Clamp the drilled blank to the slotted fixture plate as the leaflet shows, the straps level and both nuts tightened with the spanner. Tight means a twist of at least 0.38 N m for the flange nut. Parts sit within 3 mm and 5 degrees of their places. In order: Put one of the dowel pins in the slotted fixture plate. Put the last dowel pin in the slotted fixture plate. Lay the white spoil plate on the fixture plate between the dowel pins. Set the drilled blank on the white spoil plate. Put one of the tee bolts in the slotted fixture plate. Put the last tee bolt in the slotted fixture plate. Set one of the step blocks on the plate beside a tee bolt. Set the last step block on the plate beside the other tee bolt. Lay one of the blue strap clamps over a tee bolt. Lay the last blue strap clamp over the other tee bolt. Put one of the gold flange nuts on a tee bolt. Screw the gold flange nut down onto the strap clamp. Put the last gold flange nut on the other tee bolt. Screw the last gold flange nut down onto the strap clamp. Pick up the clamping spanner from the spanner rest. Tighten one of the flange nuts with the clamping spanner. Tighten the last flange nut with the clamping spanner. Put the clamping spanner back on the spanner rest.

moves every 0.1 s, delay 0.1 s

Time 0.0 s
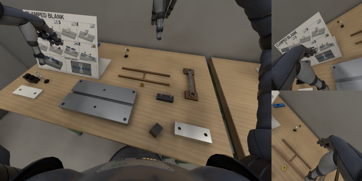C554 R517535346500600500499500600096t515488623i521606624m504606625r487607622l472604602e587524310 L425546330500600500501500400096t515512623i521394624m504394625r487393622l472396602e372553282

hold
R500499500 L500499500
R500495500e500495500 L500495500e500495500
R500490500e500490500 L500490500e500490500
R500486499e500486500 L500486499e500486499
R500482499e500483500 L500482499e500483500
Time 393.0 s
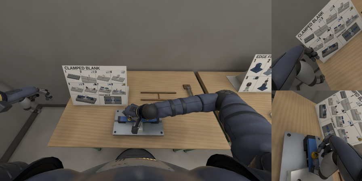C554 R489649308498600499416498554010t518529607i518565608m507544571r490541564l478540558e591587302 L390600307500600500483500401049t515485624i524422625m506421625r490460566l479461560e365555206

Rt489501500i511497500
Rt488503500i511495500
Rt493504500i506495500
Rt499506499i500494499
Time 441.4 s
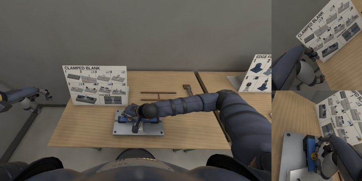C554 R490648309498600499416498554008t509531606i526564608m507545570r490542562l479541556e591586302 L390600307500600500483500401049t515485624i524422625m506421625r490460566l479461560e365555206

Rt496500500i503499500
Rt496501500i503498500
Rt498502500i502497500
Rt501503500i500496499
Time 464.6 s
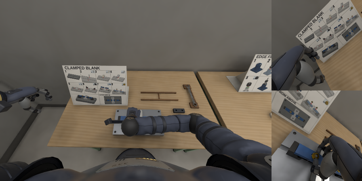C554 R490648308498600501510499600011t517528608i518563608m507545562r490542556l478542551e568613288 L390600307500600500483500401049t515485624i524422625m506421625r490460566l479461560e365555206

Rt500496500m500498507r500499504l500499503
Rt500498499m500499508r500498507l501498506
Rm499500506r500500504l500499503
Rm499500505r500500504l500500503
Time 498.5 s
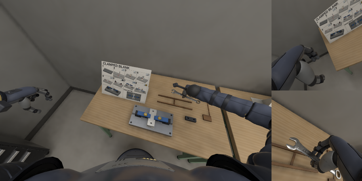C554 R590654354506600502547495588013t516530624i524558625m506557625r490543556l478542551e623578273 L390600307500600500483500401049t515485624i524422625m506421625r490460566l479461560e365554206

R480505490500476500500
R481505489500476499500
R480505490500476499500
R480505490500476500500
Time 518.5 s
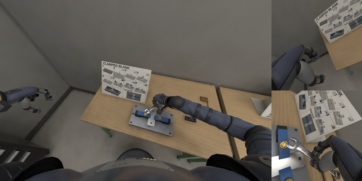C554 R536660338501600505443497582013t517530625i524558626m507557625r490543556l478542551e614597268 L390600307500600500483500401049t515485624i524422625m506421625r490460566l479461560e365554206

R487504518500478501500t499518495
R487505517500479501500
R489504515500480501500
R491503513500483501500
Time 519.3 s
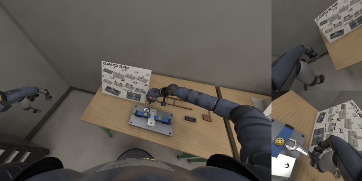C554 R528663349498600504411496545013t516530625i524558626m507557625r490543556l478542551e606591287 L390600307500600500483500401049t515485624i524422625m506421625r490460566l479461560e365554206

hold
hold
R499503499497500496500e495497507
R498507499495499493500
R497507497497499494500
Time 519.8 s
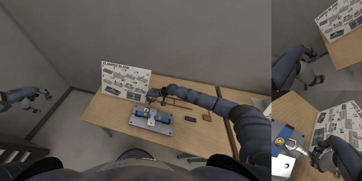C554 R527664349500600503411499545013t516530625i524558626m507557625r490543556l478542551e605591288 L390600307500600500483500401049t515485624i524422625m506421625r490460566l479461560e365554206

R497504494499500497500t500518494i499494498m498490495
R498502492
R498500491
R498500491
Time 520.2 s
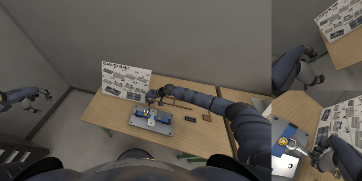C554 R527666347505600500410505544013t516530625i524559626m506557625r490543556l478542551e603591289 L390600307501600500483500401049t515485624i524422625m506421625r490460566l479461560e365554206

R498500491
R496501488
R495501487
R498499492
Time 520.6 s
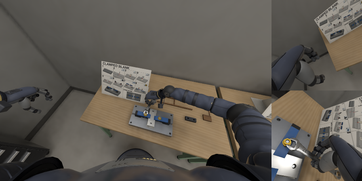C554 R526666344505600500411505544013t514530625i524559626m506557625r490543556l478542551e604591287 L390600307500600500483500401049t515485624i524422625m506421625r490460566l479461560e365554205

hold
hold
Rt503518494m500491496
R499500499
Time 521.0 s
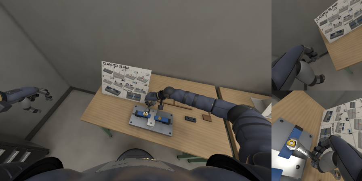C554 R525666342505600500410505544013t514530625i524559626m506557625r490543556l478542551e605592287 L390600307500600500483500401049t515485624i524422625m506421625r490460566l479461560e365554206

hold
R499499497
hold
hold
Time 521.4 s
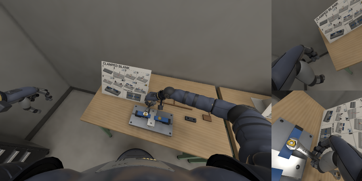C554 R525666342505600500410505544013t515530624i524559626m506557625r490543556l478542551e605592287 L390600307500600500483500401049t515485624i524422625m506421625r490460566l479461560e365554206

hold
hold
R501499498500502501500
R504499497501504502500
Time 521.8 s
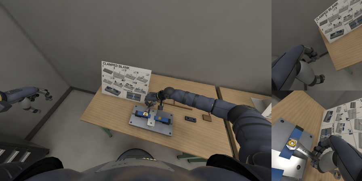C554 R525666342505600500411505544013t515530624i524559626m507557625r490543556l478542551e605592287 L390600307500600500483500401049t515485624i524422625m506421625r490460566l479461560e365554206

R506499496501508502500
R509500494500512501500
R510500493500515500500
R511500491500515500500t503517495i499493497m499489495
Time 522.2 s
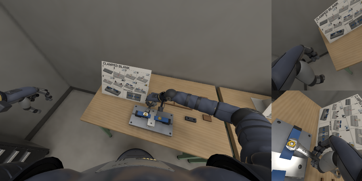C554 R528666340503600500417502556013t515530624i524559626m507558626r490543556l478542551e609593281 L390600307501600500483500401049t515485624i524422625m506421625r490460566l479461560e365554205

R510499491500515500500
R509500490500515500500
R508500490500515500500
R508500489500515499500
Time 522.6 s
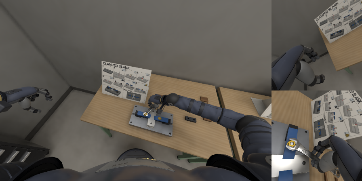C554 R531666338502600500430501571013t515531624i525560626m507558626r490543556l478542551e610596276 L390600307500600500483500401049t515485624i524422625m506421625r490460566l479461560e365554205

R508499489500515499500
R507499489500515500500t503515495i498491497m499487493
R506499490500512500500
R504500492500509500500
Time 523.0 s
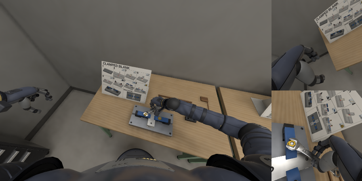C554 R534666334502600500448501586012t515532624i525560626m507559626r490543556l478542551e611600269 L390600307500600500483500401049t515485624i524422625m506421625r490460566l479461560e365554205

hold
hold
R501499497
hold
R501500497500501500500
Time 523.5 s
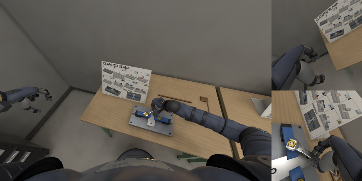C554 R535666333502600500453501588012t516532624i525560626m507559626r490543556l478542551e611601267 L390600307500600500483500401049t515485624i524422625m506421625r490460566l479461560e365554205

R502500495500503500500e501500499
R503500493500506500500e501501497
R503499491500511500500
R504499488500514500500
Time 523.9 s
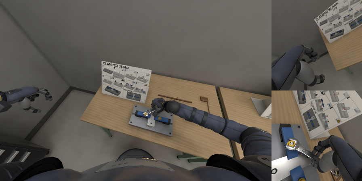C554 R535666332502600500459501591012t516532624i525560626m507559626r490543556l478542551e611601266 L390600307500600500483500401049t515485624i524422625m506421625r490460566l479461560e365554205

R504500486500515500500
R503500486500515500500
R502500488500512499500t503513496m498486493
R501500491499509499500
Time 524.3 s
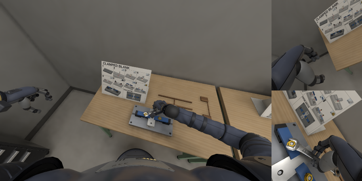C554 R537666328502600500479501598012t516532624i525560626m507559626r490543556l478542551e609605261 L390600307500600500483500401049t515485624i524422625m506421625r490460566l479461560e365554205

R501500494499505500500
hold
hold
R500500499499498499500
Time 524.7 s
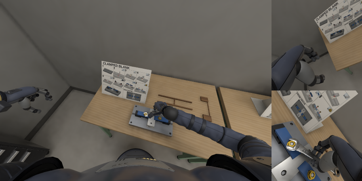C554 R537666326502600499485501599012t516532624i525560626m505559626r490543556l478542551e609606261 L390600307500600500483500401049t515485624i524422625m506421625r490460566l479461560e365554205

R499500502497495499500
R499499503497494499500
R499499504497495500500
Rm501489494
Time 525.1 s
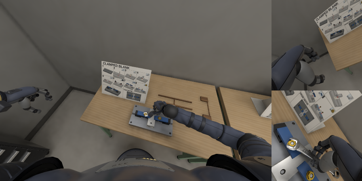C554 R536666328503600496478505597011t516531624i524559625m505557625r490543556l478542551e609605264 L390600307500600500483500401049t515485624i524422625m506421625r490460566l479461560e365554206

Rt499510496i499495498m501497499
R500500500t498506498i499497499m501501502
Rt497493503i501502502m501506505r500498510l501497508
Rt498495504i501501502m501502504
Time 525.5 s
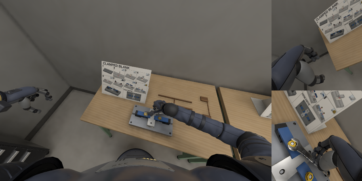C554 R536666328503600495477506597000t517543621i523553623m506548622r490542556l478542551e609605264 L390600307500600500483500401049t515485624i524422625m506421625r490460566l479461560e365554206

Rt498497503i501499501
Rt499502501i500496500m500499501
Rt500505500l500500501
Rt500503500i499499500
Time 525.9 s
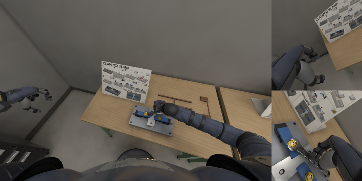C554 R536666328503600495477506597000t515539624i524553625m507550625r490541565l479539559e609605264 L390600307500600500483500401049t515485624i524422625m506421625r490460566l479461560e365554206

R498499498501501504500t500499500i500503500m500502500
R495499497501502509500t500493500i501509501m500508500
R493500496502503512500t500488500i500513500m500514500
R493500496503504513500t500488500i500512500m500514500
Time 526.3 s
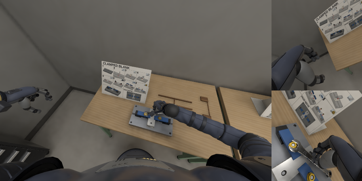C554 R535666328497600496478504598000t515539624i524555625m506553625r490541566l479539560e610605263 L390600307500600500483500401049t515485624i524422625m506421625r490460566l479461560e365554206

R493500495503504512500
R495500496502503510500
R497501498501502506500
R499500500
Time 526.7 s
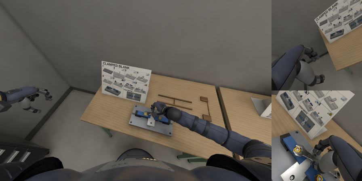C554 R531666326478598500484496599024t515527624i524566625m507567625r490541566l479539560e611605256 L390600307500600500483500401049t515485624i524422625m506421625r490460566l479461560e365554206

hold
hold
R499505500
R498509500501500500500
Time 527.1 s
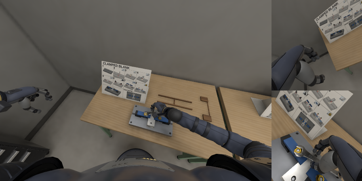C554 R531666326478597501484496599025t515527624i524566625m507567625r490541566l479539560e611606256 L390600307500600500483500401049t515485624i524422625m506421625r490460566l479461560e365554206

R497510500
R498509500501501500500
R499506500
hold
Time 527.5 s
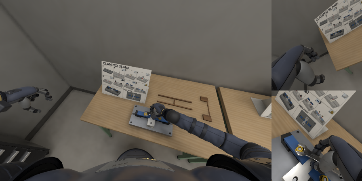C554 R530670326478597502485495599025t515527624i524566625m507567625r490541566l479539560e609608255 L390600307500600500483500401049t515485624i524422625m506421625r490460566l479461560e365554206

hold
R500501500
hold
R500502500
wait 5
R500503500
hold
hold
hold
hold
R500504500
Rt500499500
hold
hold
R500501500
R500499500
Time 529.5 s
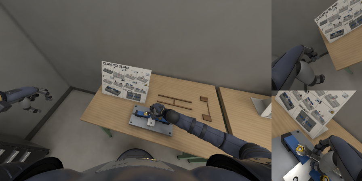C554 R530670327478597502485495599025t515527624i524566625m507567625r490541566l479539560e609608255 L390600307500600500483500401049t515485624i524422625m506421625r490460566l479461560e365554206

hold
hold
hold
Rt500505500i500495500m500495500
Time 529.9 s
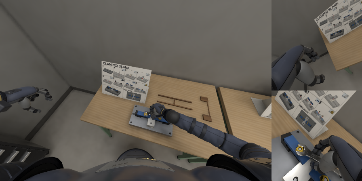C554 R530670326478597502485495599025t515526624i524566625m507567625r490541566l479539560e609608255 L390600307500600500483500401049t515485624i524422625m506421625r490460566l479461560e365554206

hold
Ri500495500m500494500
Rt500504500i499500500m500494500
Rt500501499i499498499m500499499
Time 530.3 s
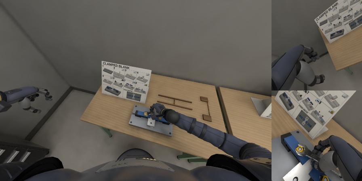C554 R530670326478597502485494599017t515530625i524563626m507562626r490541566l479539560e609608255 L390600307500600500483500401049t515485624i524422625m506421625r490460566l479461560e365554206

Rt500505498i499496499m500498498r500500499l500500499
Rt501510497i500494498m499496497r500500497l501500497
hold
Rr500500497
Ri499495499r500500497l501500497
hold
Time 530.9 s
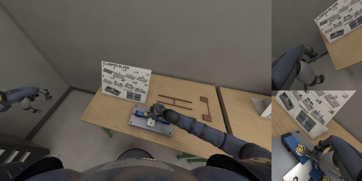C554 R530670326478597502485495599015t515531624i524562625m506562625r490540562l479539557e609608255 L390600307500600500483500401049t515485624i524422625m506421625r490460566l479461560e365554206

Rr500500497
Rr500500497l500500498
Rt501513496i499493497m500493497
Rt501515495i499492497m500492497r500501498l500501498
